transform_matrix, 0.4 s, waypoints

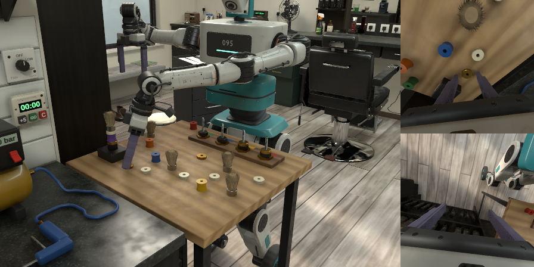R 256 -422 180, 0 0 -100, 0 100 0, 128. L 668 -24 25, 21 -23 -95, 74 67 0, 56. Base. Camera 1379 803 542, -74 -56 -37, -61 80 0
right matrix: -1.000 0.000 0.000 0.256 0.000 1.000 0.000 -0.422 0.000 0.000 -1.000 0.180; gripper: 0.128
left matrix: -0.639 0.741 0.208 0.668 0.704 0.672 -0.229 -0.024 -0.309 0.000 -0.951 0.025; gripper: 0.056
base: 0.000 0.000 0.000

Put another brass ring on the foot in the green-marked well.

left matrix: -0.639 0.740 0.208 0.671 0.704 0.672 -0.229 -0.025 -0.309 0.000 -0.951 0.016
